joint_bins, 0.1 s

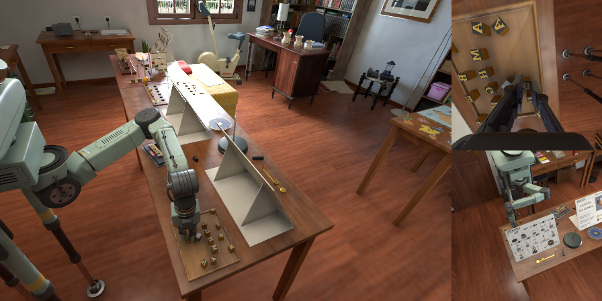R joints -27 103 82 119 -105 -90 8, 572 -232 38, 0 0 -100, -98 19 0, 14. Torso joints 550. Base. Camera 457 -680 746, 37 71 -60, 90 -42 6

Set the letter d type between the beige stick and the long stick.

128 128 127 128 127 127 128 20 128 128 128 128
